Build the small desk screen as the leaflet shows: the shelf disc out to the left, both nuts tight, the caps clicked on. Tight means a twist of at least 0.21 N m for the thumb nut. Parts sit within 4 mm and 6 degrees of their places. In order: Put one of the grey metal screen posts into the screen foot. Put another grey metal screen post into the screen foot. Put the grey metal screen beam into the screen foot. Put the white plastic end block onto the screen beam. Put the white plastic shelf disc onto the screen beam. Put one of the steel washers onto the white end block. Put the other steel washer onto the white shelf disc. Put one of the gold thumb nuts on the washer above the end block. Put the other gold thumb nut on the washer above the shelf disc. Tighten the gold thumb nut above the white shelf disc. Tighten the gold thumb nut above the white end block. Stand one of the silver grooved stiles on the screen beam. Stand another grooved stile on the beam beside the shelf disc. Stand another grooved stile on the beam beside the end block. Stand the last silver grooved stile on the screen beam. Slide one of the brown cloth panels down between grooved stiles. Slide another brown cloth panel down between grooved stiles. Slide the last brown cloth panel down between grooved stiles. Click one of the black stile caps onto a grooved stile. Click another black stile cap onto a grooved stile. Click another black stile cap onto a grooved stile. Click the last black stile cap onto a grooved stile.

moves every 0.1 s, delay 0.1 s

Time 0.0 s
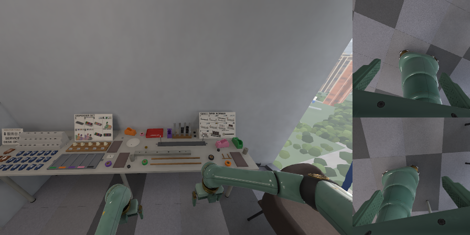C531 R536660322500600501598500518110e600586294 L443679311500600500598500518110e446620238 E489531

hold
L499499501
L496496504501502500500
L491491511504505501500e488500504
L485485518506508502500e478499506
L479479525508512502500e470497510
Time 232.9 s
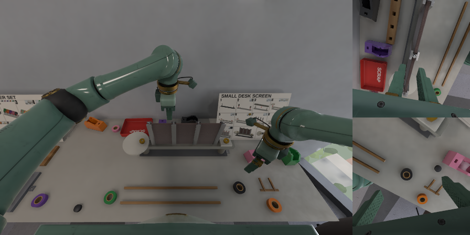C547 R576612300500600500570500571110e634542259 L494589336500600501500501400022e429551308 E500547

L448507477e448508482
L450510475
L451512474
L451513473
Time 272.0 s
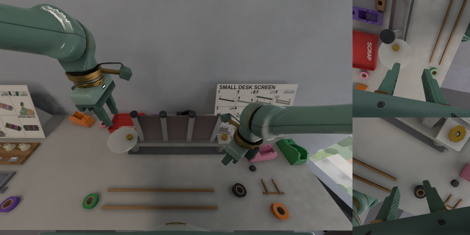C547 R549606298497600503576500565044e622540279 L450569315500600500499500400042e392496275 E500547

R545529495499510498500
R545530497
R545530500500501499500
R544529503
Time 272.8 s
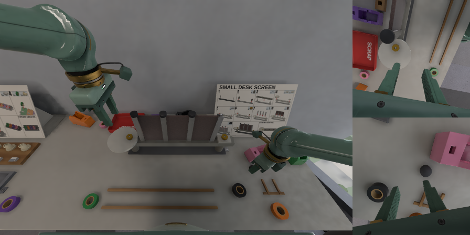C547 R588632299500600500587500550044e635547253 L450569315500600500499500400042e391496275 E500547

R509507511
hold
hold
hold
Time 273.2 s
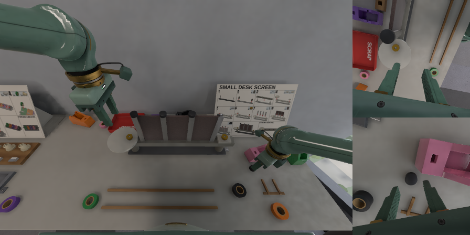C547 R594636303500600500587500550044e635548254 L450569315500600500499500400042e392496275 E500547

R500499500
hold
R500499501
hold
hold
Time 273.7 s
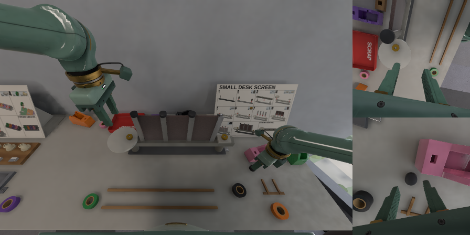C547 R594636304500600500587500550044e635548254 L450569315500600500499500400042e392496275 E500547

hold
R500512499
R500524499
R500528499
R500523499
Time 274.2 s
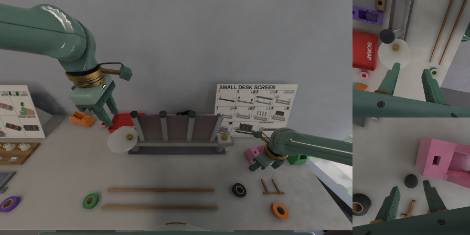C547 R593639304500600500587500550044e634550256 L450569315500600500499500400042e392496275 E500547

R500513499
hold
hold
hold
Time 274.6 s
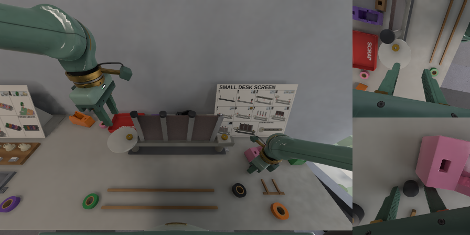C547 R594647303500600500587500550044e633552257 L450569315500600500499500400042e392496275 E500547

R500499500500500500460
R500499500500500500460
R500499500500500500460
R500500500500500500490
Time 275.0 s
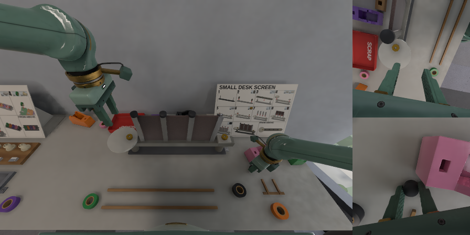C547 R594647303500600500587500550026e633552257 L450569315500600500499500400042e392496275 E500547

R500500500500500500490
R500500500500500500490
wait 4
R498485500500499500500
R496469501500496500500
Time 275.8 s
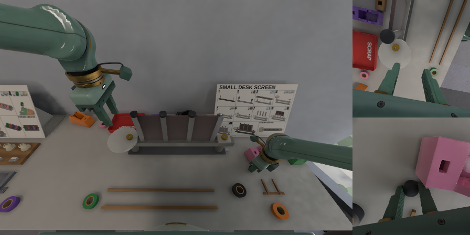C547 R594647304500600500587500550026e633552258 L450569315500600500499500400042e392496275 E500547

R491457504500493500500
R485453507499490500500e501483503
R480452510499488500500e498485509
R476453511499487500500
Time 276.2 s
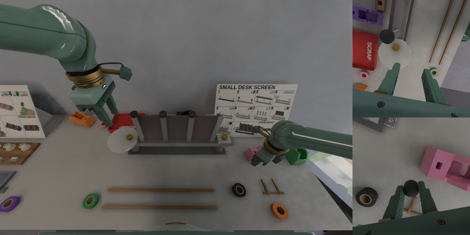C547 R589629306500600500581500559026e634547256 L450569315500600500499500400042e392496276 E500547

R474455512500488500500
R472455514500488500500
R470457514499487500500
R469458514499487500500
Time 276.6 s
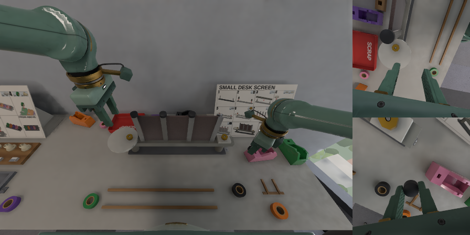C547 R580613311500600501571499571026e632542262 L450569315500600500499500400042e392496276 E500547

R469458515500488500500
R468459516500488500500
R467460516500488500500
R466462516500488500500e475476529
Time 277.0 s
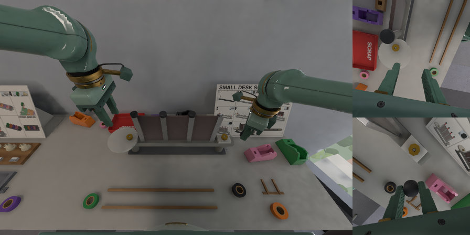C547 R565594318500600500555500584026e625536274 L450569315500600500499500400042e392496276 E500547

R465463517500488500500
R463464518500488500500
R461468518500488501500
R461474518500488501500
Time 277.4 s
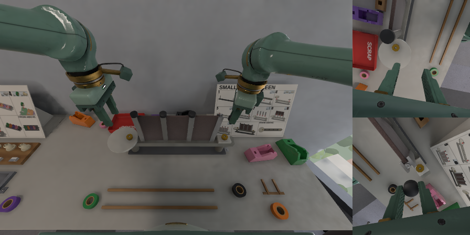C547 R552580324501600500541500591026e614526286 L450569315500600500499500400042e392496275 E500547

R467488516501490500500
R475500512501493500500
R486504506501496501500
hold
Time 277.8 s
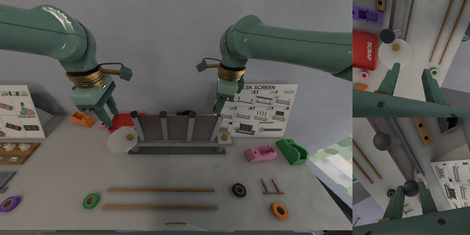C547 R538574331501600500527500596026e601522295 L450569315500600500499500400042e392496275 E500547

hold
R501500499
hold
hold
hold
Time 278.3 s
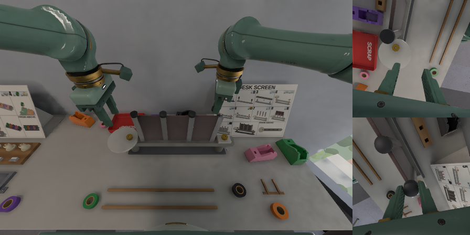C547 R537575331500600500527500596026e601523295 L450569315500600500499500400042e392496275 E500547

hold
R500500499
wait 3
R507502498
R514504496
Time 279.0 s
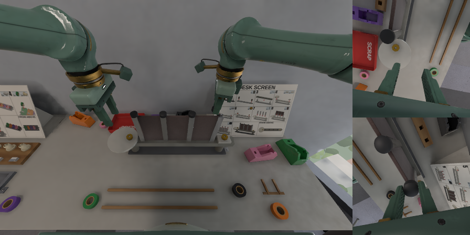C547 R537575331500600500527500596026e601523295 L450569315500600500499500400042e392496275 E500547

R516505495
R514505495
R508503496
R503501498
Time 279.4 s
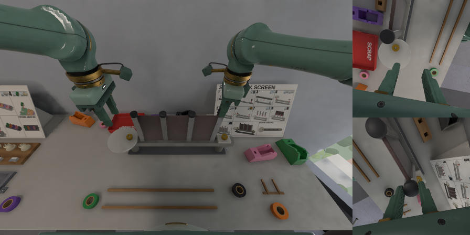C547 R543577329500600501527500596026e606525293 L450569315500600500499500400042e391496275 E500547

hold
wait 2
R499502500
R499504500
R499505500
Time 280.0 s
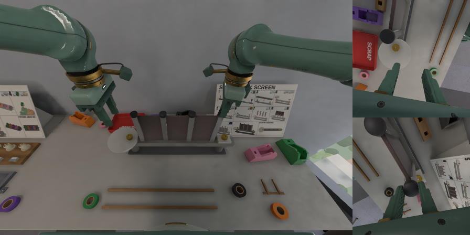C547 R543577329500600500527500596026e606525292 L450569315500600500499500400042e392496275 E500547

R500504500
R500504500
R500504499
R500504499
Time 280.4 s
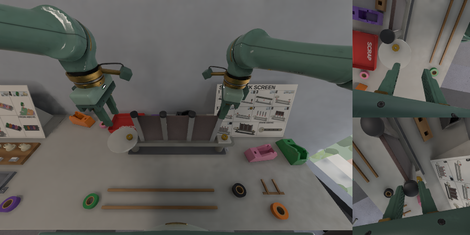C547 R543579329500600500527500596026e606527293 L450569315500600500499500400042e392496275 E500547

R500505499
hold
hold
R500502500499500500515
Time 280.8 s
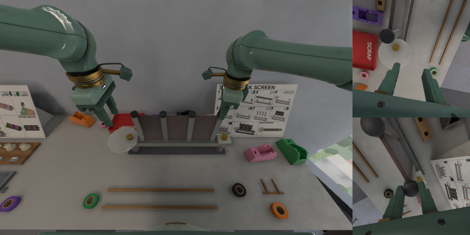C547 R543580329500600501527499596026e606527293 L450569315500600500499500400042e392496276 E500547

R500500499
hold
R500498499
hold
